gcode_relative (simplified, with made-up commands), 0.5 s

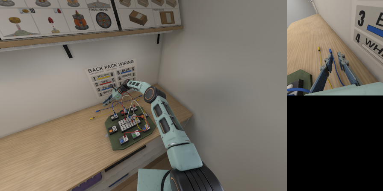R 576 506 59, -25 77 -58, 95 31 0, 21. Head 2 42. Camera 4 138 683, 74 3 -67, 4 -100 0

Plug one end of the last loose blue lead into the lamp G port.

G91 G1 X-11.0 Y13.3 Z-4.9 A0.0 B0.0 C0.0 S26.4
